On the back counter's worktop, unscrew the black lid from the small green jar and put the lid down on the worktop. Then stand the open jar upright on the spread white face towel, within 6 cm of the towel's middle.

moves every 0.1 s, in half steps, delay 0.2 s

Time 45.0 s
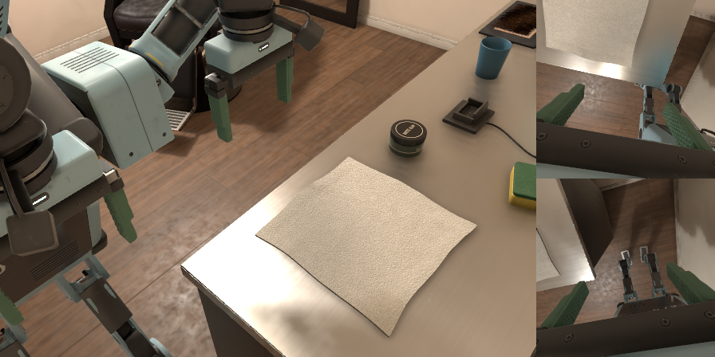C543 R451588313501600500431500427110e396556263 L493594382501600500432500427110e483562455

hold
R504502499499498496500 L509502505500496500500
R510504499499492490500 L520508515500490500500
R518506498499488480500 L541514531500484500500
R528508498498484472500 L563520546500478500500e500538526
R536512497498480470500 L578526554500474500500e484526530
R542516496498478468500 L583528557500474498500e476514530
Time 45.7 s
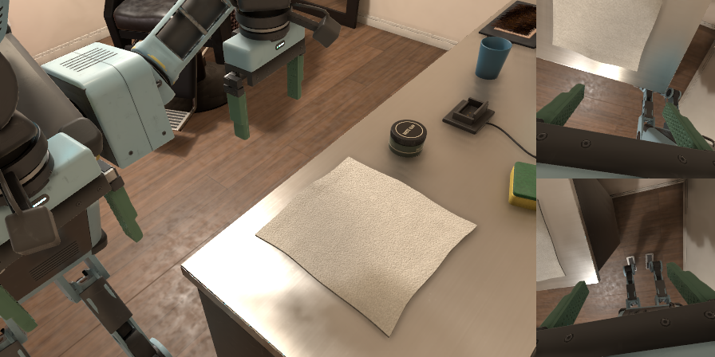C543 R454589313512599500437507423110e395557261 L499596387500600499439500421110e484567457

R546520500498480468500 L583528559500474498500e471496522
R551522505498480468500 L585528563502472500500e468480515
R550526509500480468500 L585530563502472500500e483490508
R547528516500478468500 L585532563502472498500e499510506
R543528522498478468500 L585534561502474498500e508518503
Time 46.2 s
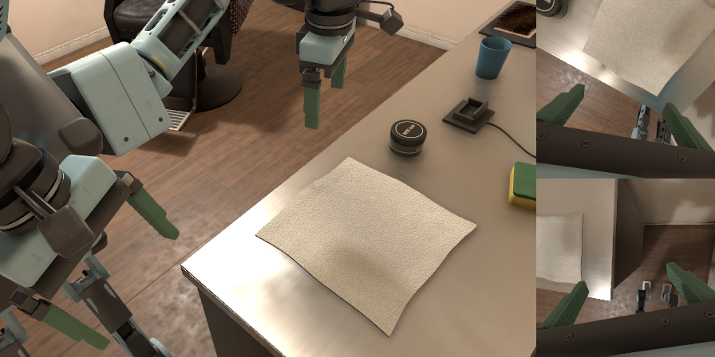C543 R467595313540592503458521412110e394562256 L521604404500600500461499408110e478569464

R538530527498480468500 L585538559500474498500e514518498
R533528532497480466500 L583544559500472498500
R527528537498480468500 L581548558502472498500
R524526539500480468500 L578550556502474498500
R519522538500480468500 L576556554502474498500
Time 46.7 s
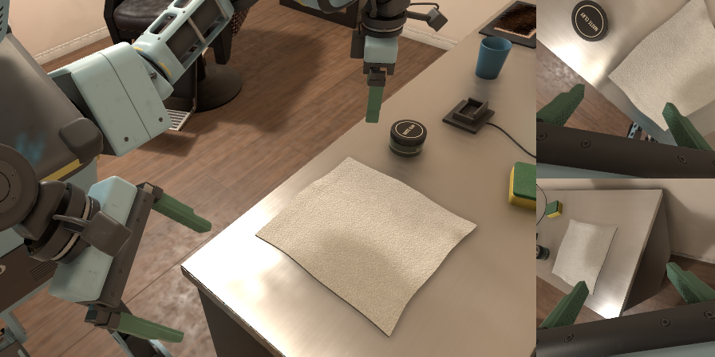C543 R477602321565575512485529405110e396571252 L544615420500600499486499401110e481574464

R515518532498480468500 L574558552502472498500
R514514526498480468500 L571558549500472498500
R511508521498482472500 L558548541500476498500
R508506513499486480500 L540536527502482498500
R503502508500492486500 L522520515502490498500
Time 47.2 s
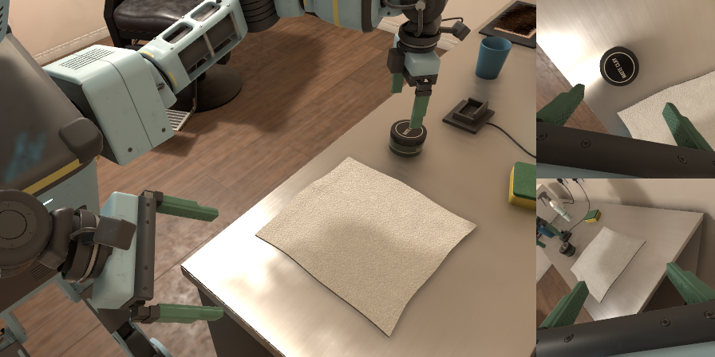C543 R482608330581553525512528405110e398581249 L563630435500600499512499401110e489582460

hold
hold
L502498500
hold
hold
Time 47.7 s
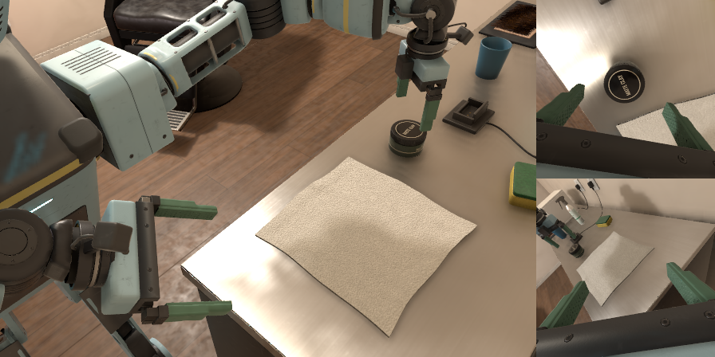C543 R482608332583546529519526405110e398585248 L567634437501600500518500402110e492585458

L500512502
L503530504500500500492
L503546504
L503558504500500502485
L502554502
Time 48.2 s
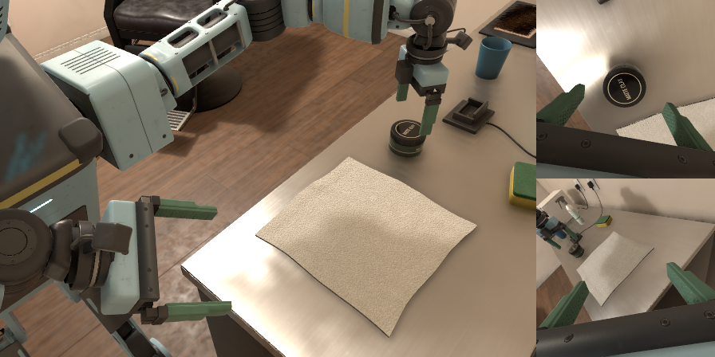C543 R482608331583547529519526405110e398585248 L567638438501600500518500402102e493586458

L500538500
L500518500
hold
hold
L500500500500500500460
